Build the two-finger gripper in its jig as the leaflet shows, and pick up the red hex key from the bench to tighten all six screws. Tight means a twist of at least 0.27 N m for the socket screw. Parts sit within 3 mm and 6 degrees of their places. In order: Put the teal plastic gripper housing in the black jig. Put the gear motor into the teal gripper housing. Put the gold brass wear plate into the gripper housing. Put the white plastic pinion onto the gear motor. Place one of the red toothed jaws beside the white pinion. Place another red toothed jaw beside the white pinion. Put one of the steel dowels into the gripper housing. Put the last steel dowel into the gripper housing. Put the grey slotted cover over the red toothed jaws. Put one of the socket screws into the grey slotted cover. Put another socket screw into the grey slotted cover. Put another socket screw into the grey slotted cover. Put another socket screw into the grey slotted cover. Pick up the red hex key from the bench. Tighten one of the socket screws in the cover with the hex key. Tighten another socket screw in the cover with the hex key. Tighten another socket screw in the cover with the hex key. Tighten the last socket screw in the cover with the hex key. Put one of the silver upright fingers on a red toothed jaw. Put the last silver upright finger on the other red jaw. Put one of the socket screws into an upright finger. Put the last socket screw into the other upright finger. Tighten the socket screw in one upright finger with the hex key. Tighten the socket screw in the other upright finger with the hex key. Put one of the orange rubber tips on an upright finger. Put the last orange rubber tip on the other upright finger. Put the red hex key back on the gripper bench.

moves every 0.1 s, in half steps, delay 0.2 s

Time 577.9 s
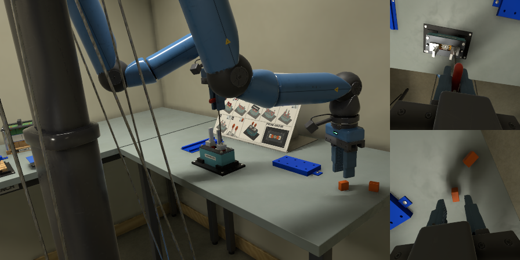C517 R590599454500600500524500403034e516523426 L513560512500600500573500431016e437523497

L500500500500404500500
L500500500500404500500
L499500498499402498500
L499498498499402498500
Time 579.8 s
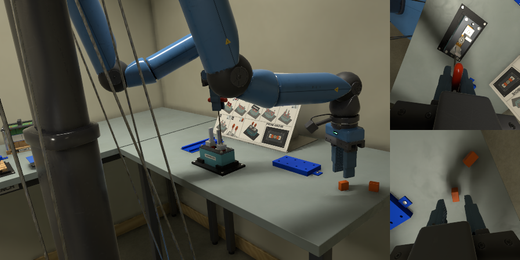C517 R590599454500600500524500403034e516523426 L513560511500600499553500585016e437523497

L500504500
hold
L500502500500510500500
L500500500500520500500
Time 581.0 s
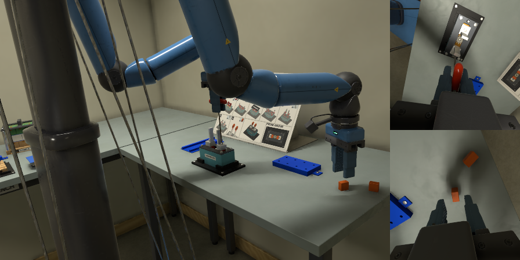C517 R590599454500600500524500403034e516523426 L513561512500600499568500574016e437523497

hold
hold
L500500500502512499500
L500500500502528499500
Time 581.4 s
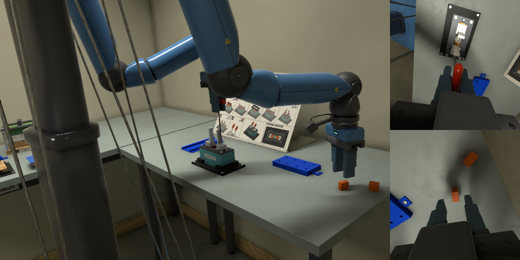C517 R590599454500600500524500403034e516523426 L513561512500600499576500565016e437523497

L500500500500546500500
L500500500500562500500
L498500501500576500500
L497500500500586500500
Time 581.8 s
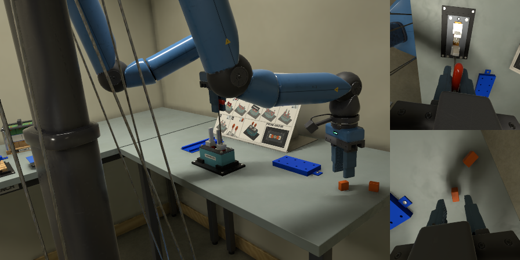C517 R590599454500600500524500403034e516523426 L513561512500600500591500542016e437523497

L499500498500590500500
L500500500500592500500
L500500500500592500500
L500500500500592500500
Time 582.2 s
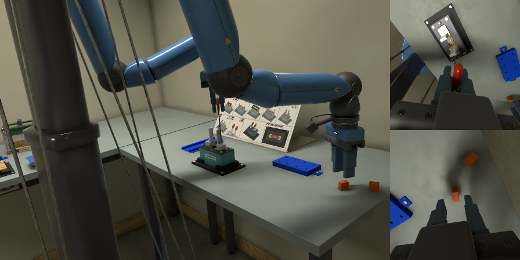C517 R590599454500600500524500403034e516523426 L513561512500600500599500486016e437523497

L500500500500592500500
L500500500500592500500
L500498500502592499500
L499498498502592499500
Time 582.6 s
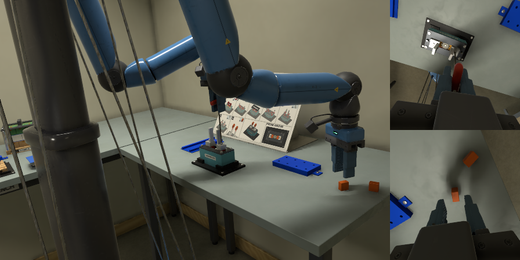C517 R590599454500600500524500403034e516523426 L513561512500600500566500425016e437523497

L499500498500592500500
L500500500500592500500
L500500500500592500500
L500500500500592500500
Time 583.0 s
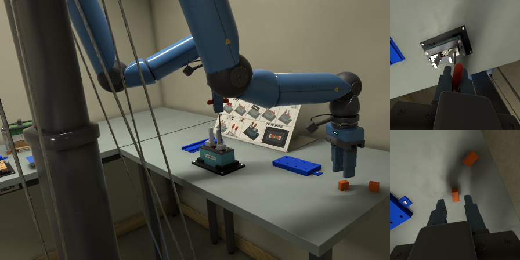C517 R590599454500600500524500403034e516523426 L513561512500600500501500400016e437523497

L500500500500592500500
L500500500500592500500
L500500500502592499500
L500500500502590499500
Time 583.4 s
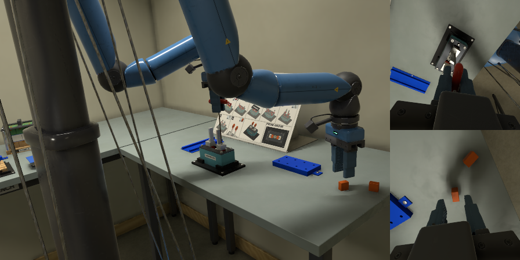C517 R590599454500600500524500403034e516523426 L513561512500600500429500430016e437523497

L500498500500580500500
L500498500500568500500
L500500500500552500500
L500500500500534500500
